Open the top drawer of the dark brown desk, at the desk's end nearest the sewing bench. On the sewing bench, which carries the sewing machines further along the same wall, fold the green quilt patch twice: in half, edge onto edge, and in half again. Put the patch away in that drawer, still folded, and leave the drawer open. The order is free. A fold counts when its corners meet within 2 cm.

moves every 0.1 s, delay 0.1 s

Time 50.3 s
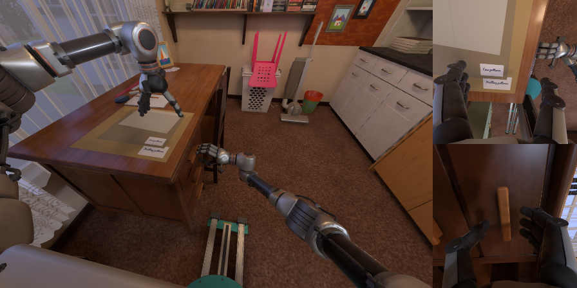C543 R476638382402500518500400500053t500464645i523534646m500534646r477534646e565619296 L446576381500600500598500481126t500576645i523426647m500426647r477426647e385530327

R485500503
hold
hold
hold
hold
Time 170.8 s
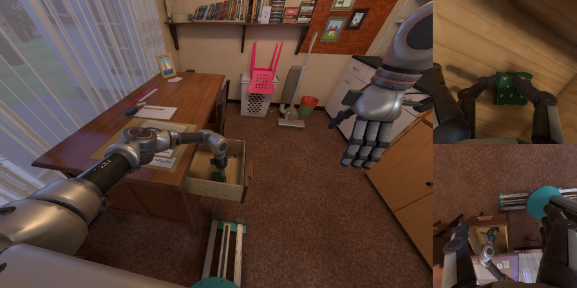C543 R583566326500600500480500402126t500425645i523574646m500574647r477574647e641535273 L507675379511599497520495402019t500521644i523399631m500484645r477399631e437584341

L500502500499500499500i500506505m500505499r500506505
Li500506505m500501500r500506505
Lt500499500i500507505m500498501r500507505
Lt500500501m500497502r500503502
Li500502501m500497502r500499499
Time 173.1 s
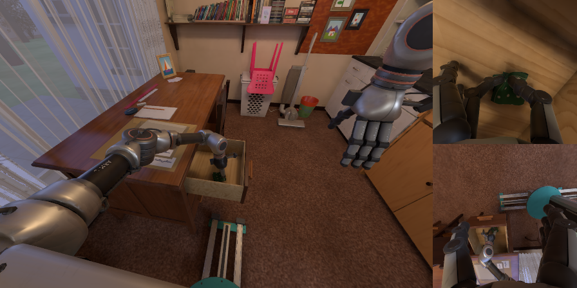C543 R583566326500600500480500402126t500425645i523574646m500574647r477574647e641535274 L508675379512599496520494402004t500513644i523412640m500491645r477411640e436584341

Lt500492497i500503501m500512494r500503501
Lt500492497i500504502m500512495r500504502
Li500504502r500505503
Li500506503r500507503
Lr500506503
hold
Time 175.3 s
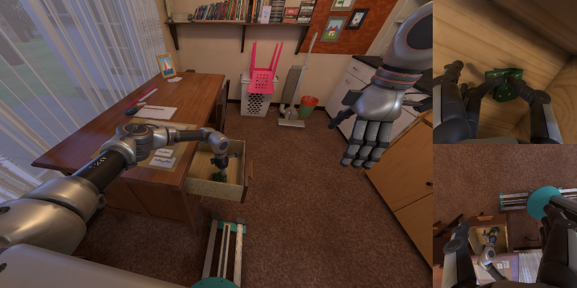C543 R583566326500600500480500402126t500425645i523574646m500574647r477574647e641535273 L509669374511599497520495402002t500512644i523422645m500493645r477423645e433579342

L502493493m500513494
L502494493
L502494492
L502494492
L501495492
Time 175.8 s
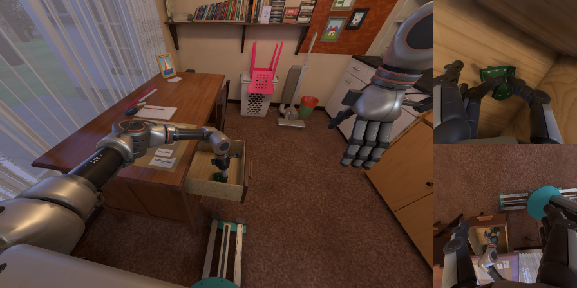C543 R583566326500600500480500402126t500425645i523574646m500574647r477574647e641535273 L510665370511599498520496402002t500512644i523422645m500493645r477423645e432576343

L501497495
hold
hold
hold
hold
L501499498
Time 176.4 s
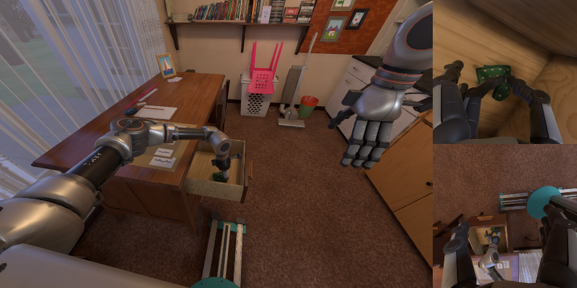C543 R583566326500600500480500402126t500425645i523574646m500574647r477574647e641535273 L510664368511599498520496402002t500512644i523422645m500493645r477423645e431576343

L501498495
L502497494
L502497495
L502497495t500491496
L502497494
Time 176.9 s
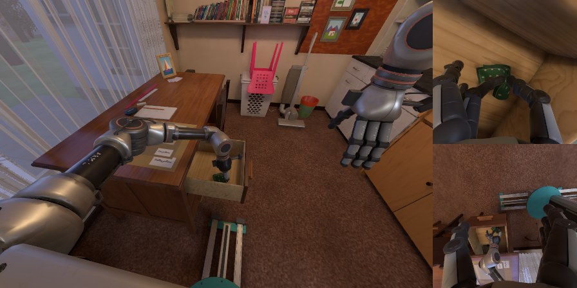C543 R583566326500600500480500402126t500425645i523574646m500574647r477574647e641535273 L511663366511599498520496402002t500512644i523422645m500493645r477423645e431575343

L502497494
L502498495
L501499497
hold
hold
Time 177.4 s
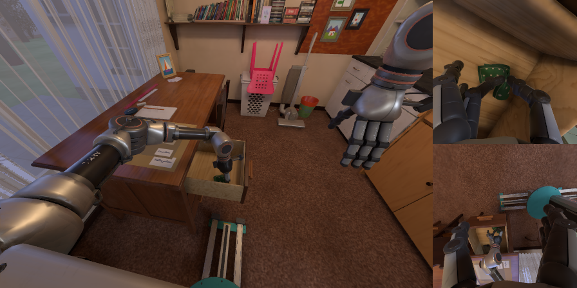C543 R583566326500600500480500402126t500425645i523574646m500574647r477574647e641535273 L512662364511599498520496402002t500512644i523422645m500493645r477423645e431574343

hold
L500497501501501500500
L499494502
L498492503
L499492503
L499493503
L499494503
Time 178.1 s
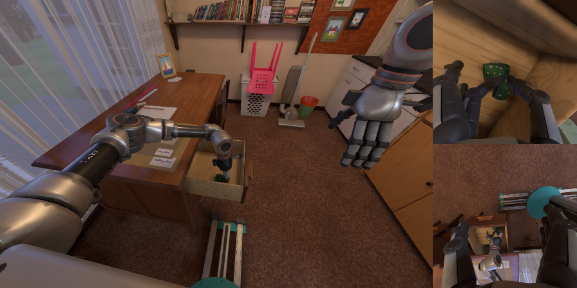C543 R583566326500600500480500402126t500425645i523574646m500574647r477574647e641535273 L511658365511599499519497402001t500512644i523422645m500493645r477423645e430572344

L499496502
hold
hold
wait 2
L499497500
L499494501
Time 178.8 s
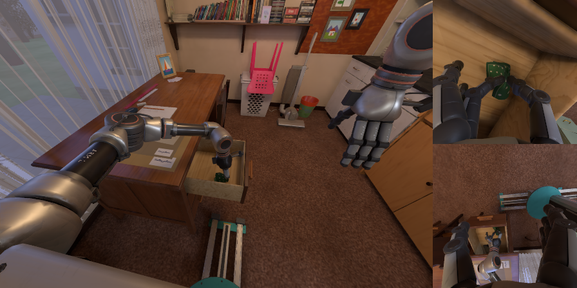C543 R583566326500600500480500402126t500425645i523574646m500574647r477574647e641535273 L511656365511599499519497402001t500512644i523422645m500493645r477423645e429571344

L499493503500499500500
L500493503
L500493502
L499493502
L499493502
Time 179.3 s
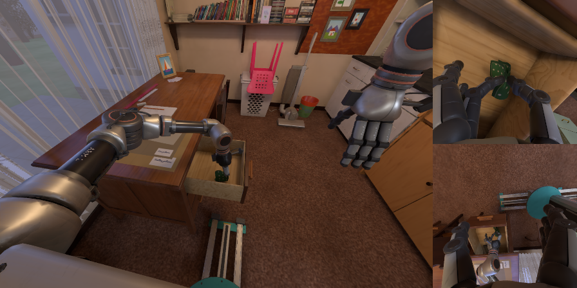C543 R583566326500600500480500402126t500425645i523574646m500574647r477574647e641535273 L510652367511599499520497402001t500512644i523422645m500493645r477423645e429569344

L499494502
L500496501
hold
hold
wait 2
L500485500500494501500
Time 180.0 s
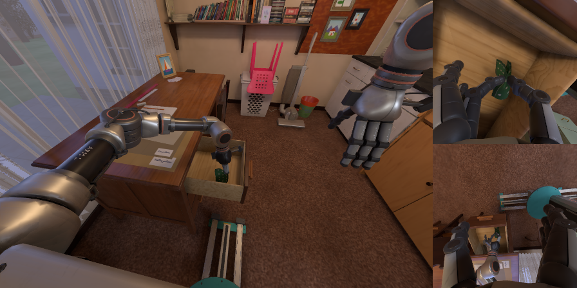C543 R583566326500600500480500402126t500425645i523574646m500574647r477574647e641535273 L510651367511599499520497402001t500512644i523422645m500493645r477423645e428568344

L500469500500489502500
L500462500500488503500
L500463500499488503500
L501464500499488503500
L501464500499488503500e504474500
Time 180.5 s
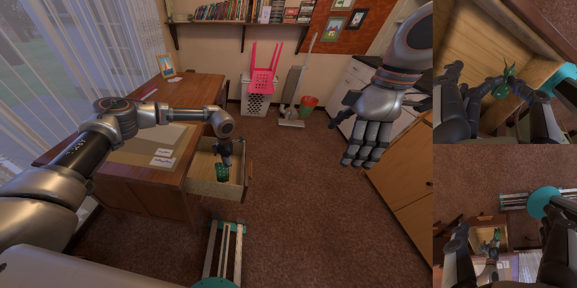C543 R583566326500600500480500402126t500425645i523574646m500574647r477574647e641535273 L510634367507600500539498408001t500512644i523422645m500493645r477423645e428557345

L501464499499487504500e507475500
L501464498499486504500e506477499
L501468497499483503500e506481499
L502472497500481502500e502484498
L503475496500479501500e502484498
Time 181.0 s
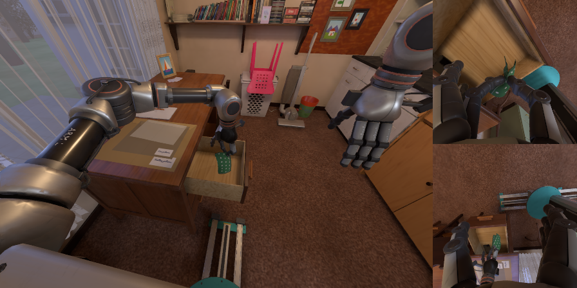C543 R583566326500600500480500402126t500425645i523574646m500574647r477574647e641535273 L511613366501600501567500426001t500512644i523422645m500493645r477423645e431544344

L502478494499477501500
L502479494500476500500
L502480494500477500500
L503481494500477500500
L503481493500476500500
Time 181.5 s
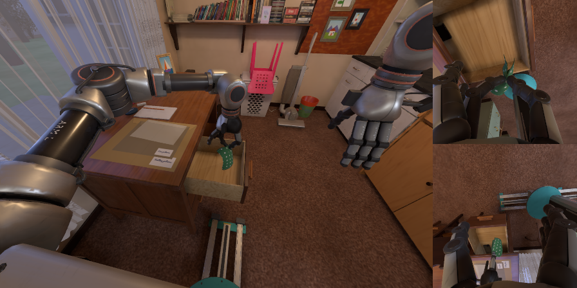C543 R583566326500600500480500402126t500425645i523574646m500574647r477574647e641535273 L512603363500600501591500458001t500512644i523422645m500493645r477423645e431537343

L503482493500476500500
L503482493500477500500
L503482493499477500500
L502482494499477500500
L502482494500476500500
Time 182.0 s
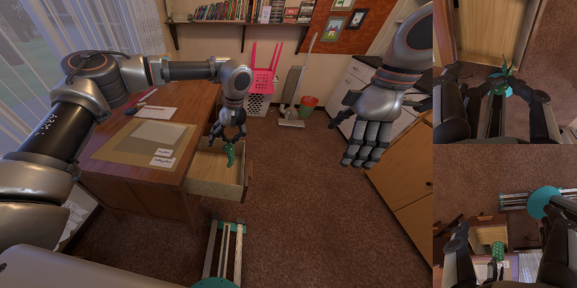C543 R583566326500600500480500402126t500425645i523574646m500574647r477574647e641535273 L513593359500600500600500502001t500512644i523422645m500493645r477423645e432531342

L502482494500476500500e502484495
L502482494500477500500
L503483494500477500500
L503483494500476500500
L502482495500476500500
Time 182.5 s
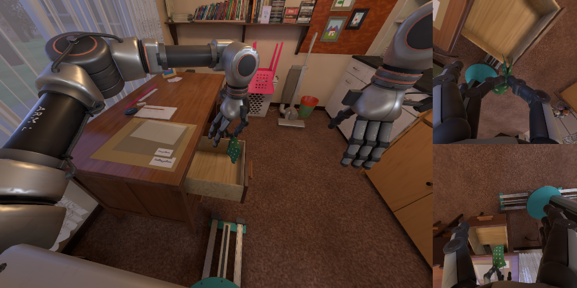C543 R583566326500600500480500402126t500425645i523574646m500574647r477574647e641535273 L514583356500600501589500546001t500512644i523422645m500493645r477423645e433523339

L502482494499477500500
L502482494499477500500
L502483495500476500500
L502482495500476500500
L502482494500477500500
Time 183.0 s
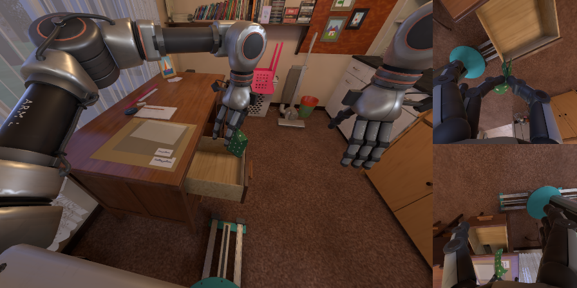C543 R583566326500600500480500402126t500425645i523574646m500574647r477574647e641535273 L516573353500600500559500581001t500512644i523422645m500493645r477423645e434516336

L502482495500477500500
L502482495499477500500e503484492
L502483495500478500500e503485492
L501490497500487500500e502491495
Le501498499
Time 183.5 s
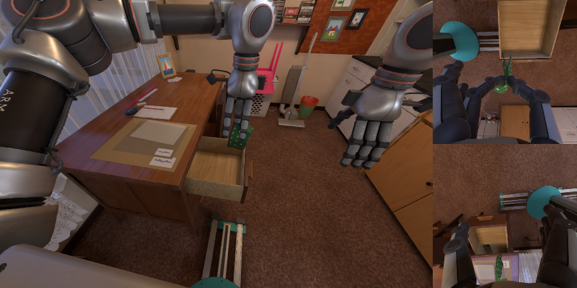C543 R583566326500600500480500402126t500425645i523574646m500574647r477574647e641535273 L517563350500600500520500598001t500512644i523422645m500493645r477423645e435509333

L500500500500500500500
hold
L500500500500500500500
hold
hold
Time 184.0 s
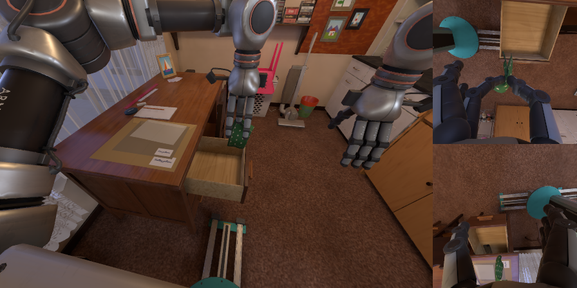C543 R583566326500600500480500402126t500425645i523574646m500574647r477574647e641535273 L517563350500600500520500598001t500512644i523422645m500493645r477423645e435509333

hold
hold
B499500500
B495500500
B489500500
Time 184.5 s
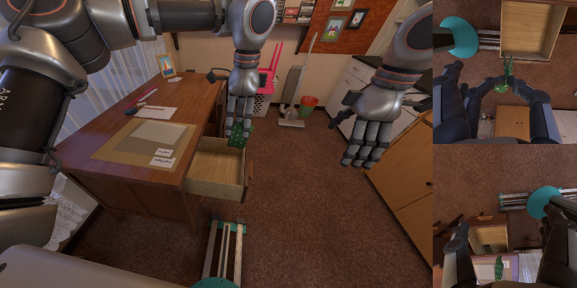C543 R583566326500600500480500402126t500425645i523574646m500574647r477574647e641535273 L517563350500600500520500598001t500512644i523422645m500493645r477423645e435509332

B482500500
B475500500
B468500500
B462500500
B457499500
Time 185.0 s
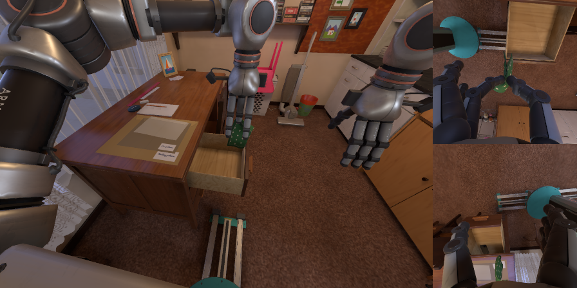C543 R583566326500600500480500402126t500425645i523574646m500574647r477574647e640535271 L517563350500600500520500598001t500512644i523422645m500493645r477423645e435509330

B452499500
B447500500
B442500500
B438499500
B435499500
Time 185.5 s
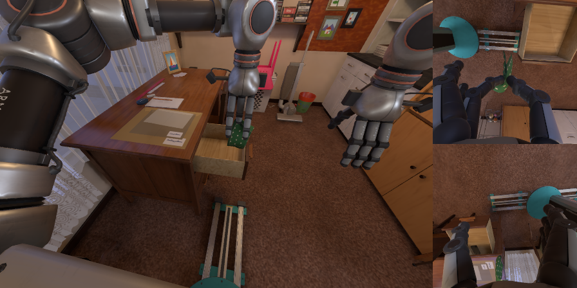C543 R583566326500600500480500402126t500425645i523574646m500574647r477574647e640535269 L517563350500600500520500598001t500512644i523422645m500493645r477423645e435509329

B433500500
B431499500
B429499500
B429500500
B429499500
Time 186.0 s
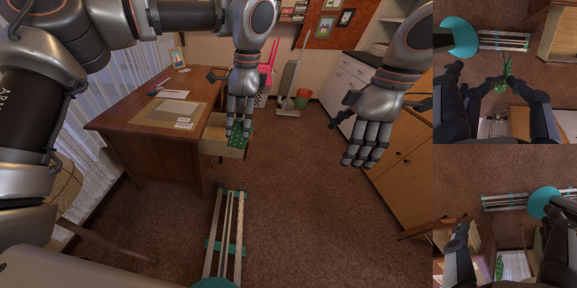C543 R583566326500600500480500402126t500425645i523574646m500574647r477574647e641535273 L517563350500600500520500598001t500512644i523422645m500493645r477423645e435509333

B430499501
B431500501
B433499500
B436499500
B440500500
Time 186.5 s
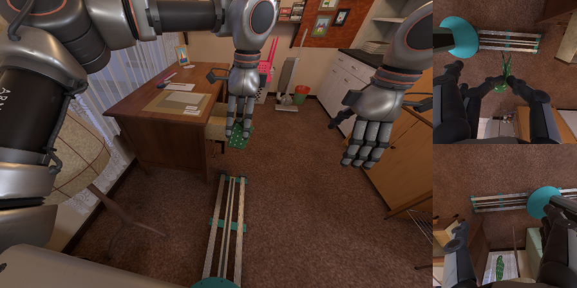C543 R583566326500600500480500402126t500425645i523574646m500574647r477574647e640535270 L517563350500600500520500598001t500512644i523422645m500493645r477423645e435509329

B444499500
B448499500
B453500500
B459500500
B465500500
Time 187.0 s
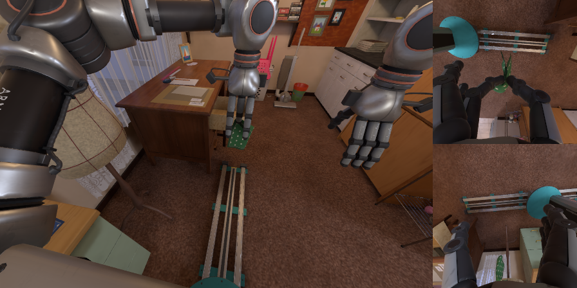C543 R583566326500600500480500402126t500425645i523574646m500574647r477574647e641536272 L517563350500600500520500598001t500512644i523422645m500493645r477423645e435509331

B471500500
B478499500
B484499500
B491501500
B497501501
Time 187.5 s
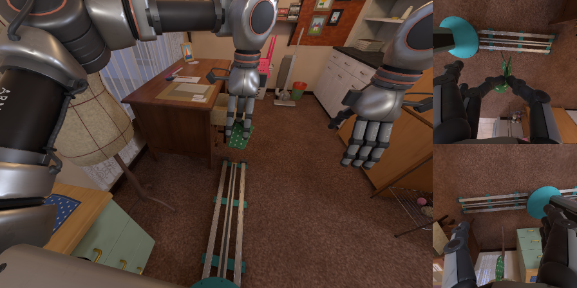C543 R583566326500600500480500402126t500425645i523574646m500574647r477574647e640536273 L517563350500600500520500598001t500512644i523422645m500493645r477423645e435509333

B497499505
B494499511
B489500518
B484501524
B480501531
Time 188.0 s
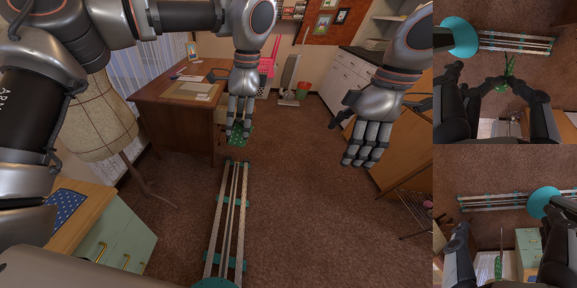C543 R583566326500600500480500402126t500425645i523574646m500574647r477574647e639535274 L516563350499600500520500598001t500512644i523422645m500493645r477423645e433509331

B476500537
B472502543
B467504548
B463505554
B459507559
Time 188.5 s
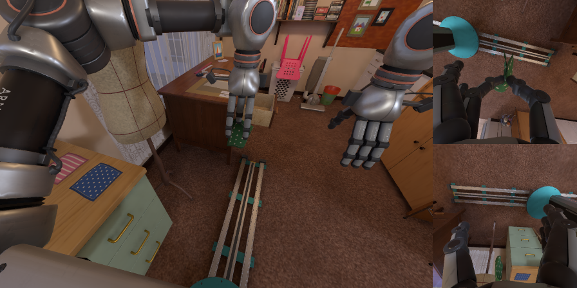C543 R583566326500600500480500402126t500425645i523574646m500574647r477574647e638535274 L516563350500600500520500598001t500512644i523422645m500493645r477423645e432509329

B455510563
B451513567
B447517571
B445521575
B443525577
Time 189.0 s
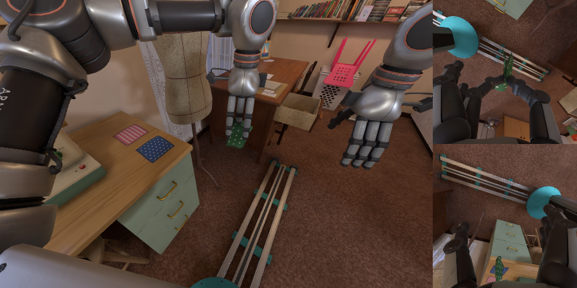C543 R583566326500600500480500402126t500425645i523574646m500574647r477574647e637535275 L516563350500600500520500598001t500512644i523422645m500493645r477423645e430509328

B443530579
B443535581
B443539583
B445543583
B448547583
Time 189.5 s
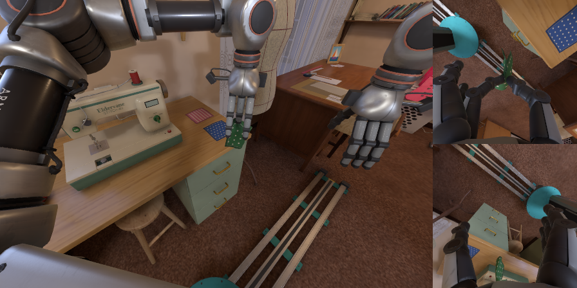C543 R583566326500600500480500402126t500425645i523574646m500574647r477574647e636535276 L517563350500600500520500598001t500512644i523422645m500493645r477423645e428509328

B452550583
B456552582
B460552581
B465553579
B470552576
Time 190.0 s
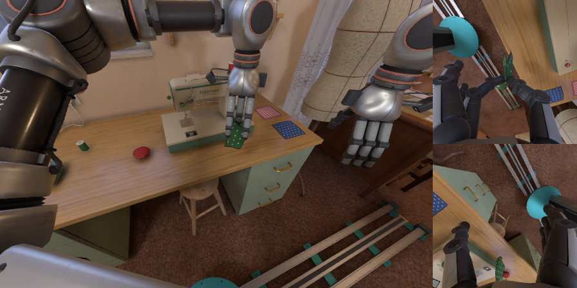C543 R583566326500600500480500402126t500425645i523574646m500574647r477574647e636535277 L517563350500600500520500598001t500512644i523422645m500493645r477423645e429509330

B475551573
B480549570
B483545566
B487542562
B491538557
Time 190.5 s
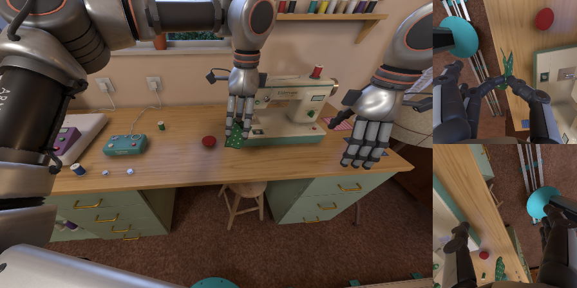C543 R583566326500600500480500402126t500425645i523574646m500574647r477574647e638535277 L517563350500600500520500598001t500512644i523422645m500493645r477423645e431509331

B494534552
B496530546
B497526541
B498521535
B499517529
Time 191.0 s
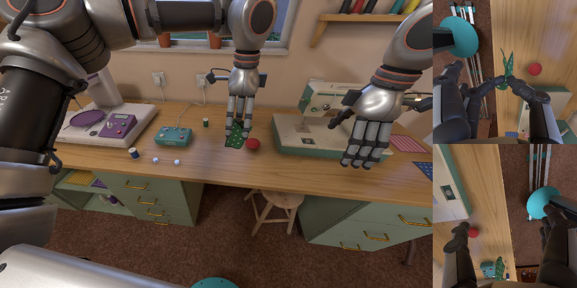C543 R583566326500600500480500402126t500425645i523574646m500574647r477574647e641535273 L517563350500600500520500598001t500512644i523422645m500493645r477423645e436509333

B500513522
B500509516
B500506509
hold
hold
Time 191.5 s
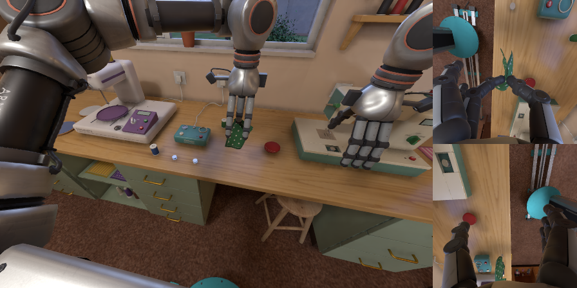C543 R583566326500600500480500402126t500425645i523574646m500574647r477574647e641535273 L517563350500600500520500598001t500512644i523422645m500493645r477423645e436509333

hold
hold
hold
hold
hold
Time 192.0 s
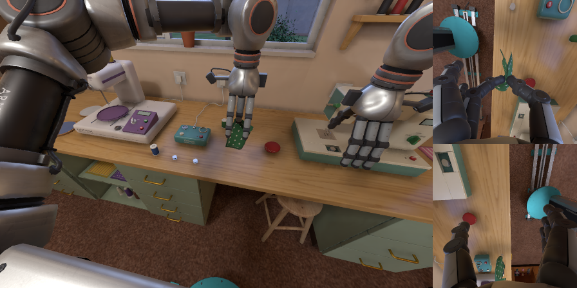C543 R583566326500600500480500402126t500425645i523574646m500574647r477574647e641535273 L517563350500600500520500598001t500512644i523422645m500493645r477423645e435509333

hold
hold
hold
hold
hold
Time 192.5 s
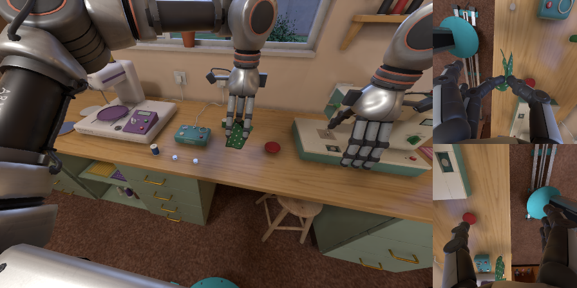C543 R583566326500600500480500402126t500425645i523574646m500574647r477574647e641535273 L517563350500600500520500598001t500512644i523422645m500493645r477423645e435509333

hold
hold
hold
hold
hold
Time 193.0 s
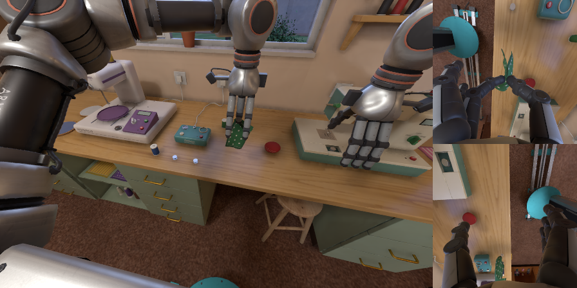C543 R583566326500600500480500402126t500425645i523574646m500574647r477574647e641535273 L517563350500600500520500598001t500512644i523422645m500493645r477423645e435509333

hold
hold
hold
L500509499497500500500
L500518498495501501500
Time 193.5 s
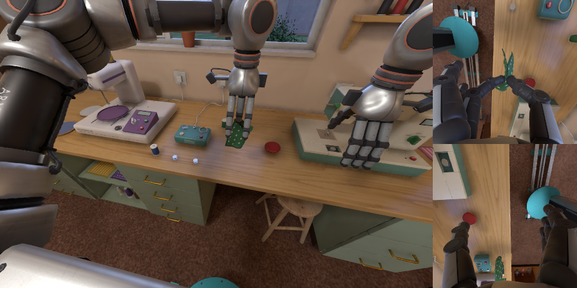C543 R583566326500600500480500402126t500425645i523574646m500574647r477574647e641535273 L517564350500600499520501598001t500512644i523422645m500493645r477423645e435510333

L501521498494501501500
L501521498494500501500
L500521497494500501500
L500520497494501501500
L500521497494501501500
